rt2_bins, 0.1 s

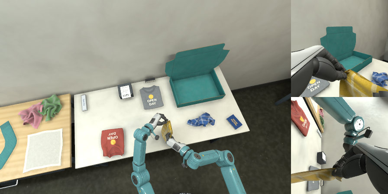R 652 82 252, 72 -2 -69, 42 80 42, 0, tips 15 37 126, 21 50 125, 4 49 126. L 757 80 253, 0 -71 -71, -91 29 -29, 0, tips 14 -38 126, 21 -50 125, 5 -49 126. Base. Camera 441 221 1344, 43 -3 -90, -18 -98 -5

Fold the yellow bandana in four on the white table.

0 128 134 122 128 128 128 254 128 128 128 128 128 128 128 128 128 128 134 121 128 128 128 255 128 128 128 128 128 128 128 128 128 128 128 128
